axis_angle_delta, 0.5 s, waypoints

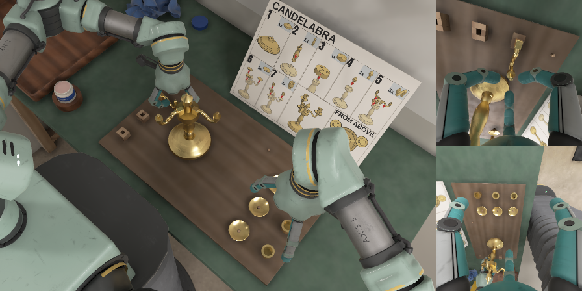R 368 -280 271, 0 0 -100, -87 48 0, 142, tips 0 -82 147, 70 41 146, -71 41 147. L 501 152 82, 0 1 -100, 73 68 0, 34, tips 0 25 132, 22 -12 132, -22 -13 133. Base. Camera 73 -321 1011, 38 28 -88, 64 -77 3

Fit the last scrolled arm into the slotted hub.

right position: 0.0 0.0 0.0; index: 0.0 0.0 0.0; middle: 0.0 0.0 0.0
left position: 0.5 0.1 -3.3; gripper: 3.4; thumb: 0.0 0.0 -0.1; index: 0.0 0.0 0.0; middle: 0.0 0.0 0.0
base: 0.0 0.0 0.0
